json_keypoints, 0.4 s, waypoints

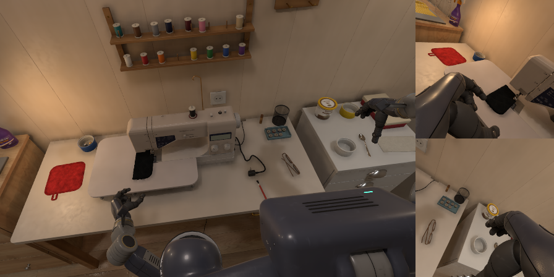R 488 -346 1178, 0 0 -100, 100 0 0, 96, tips 15 -12 123, 20 106 124, 4 95 125, -13 101 122, -28 103 103. L 379 462 953, 81 -34 -47, -39 -92 1, 32, tips 16 -14 125, 15 -79 126, 7 -44 74, -10 -41 66, -22 -39 59. Base. Camera -22 157 1749, 64 2 -77, -1 -100 -4
{"right": {"points": [488.2, -346.3, 1298.1, 429.9, -346.0, 1178.2, 545.9, -346.1, 1177.9], "thumb": [15.0, -12.0, 123.1], "index": [19.8, 105.7, 124.2], "middle": [3.9, 95.2, 125.0], "ring": [-12.5, 101.1, 122.3], "little": [-28.2, 103.2, 102.9]}, "left": {"points": [280.9, 503.0, 1008.9, 368.4, 437.6, 952.7, 388.6, 485.7, 952.4], "thumb": [15.5, -14.4, 124.7], "index": [15.3, -79.5, 125.8], "middle": [6.5, -43.8, 74.1], "ring": [-9.9, -40.5, 66.0], "little": [-21.5, -38.9, 59.2]}, "base": [0.0, 0.0, 0.000]}

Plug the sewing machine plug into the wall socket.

{"right": {"points": [488.4, -346.3, 1298.0, 442.0, -346.0, 1178.2, 533.9, -346.0, 1177.9], "thumb": [14.9, -11.9, 123.1], "index": [15.9, 105.7, 124.2], "middle": [6.3, 43.9, 74.6], "ring": [-10.2, 40.3, 71.4], "little": [-22.1, 39.4, 62.1]}, "left": {"points": [280.9, 503.1, 1008.8, 368.4, 437.6, 952.7, 388.6, 485.9, 952.3], "thumb": [15.6, -14.5, 124.8], "index": [15.4, -79.8, 125.8], "middle": [6.5, -43.8, 74.2], "ring": [-9.9, -40.6, 66.2], "little": [-21.1, -39.1, 59.0]}, "base": [0.2, 0.0, 0.000]}
